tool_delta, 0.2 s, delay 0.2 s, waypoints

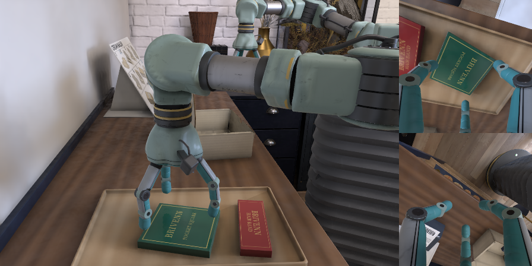R 172 214 1288, 0 100 0, 18 0 -98, 59, tips 0 -37 146, 33 19 147, -32 19 146. L -40 311 502, 0 100 0, -67 0 -75, 115, tips 0 66 147, 57 -33 148, -56 -33 147. Base. Camera 370, 0 34 94, 100 -1 0

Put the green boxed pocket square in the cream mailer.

R500500500500500500501t500500500i500500500m500500500 L500500516500500500527t500515500i514492499m485492499 B500500500
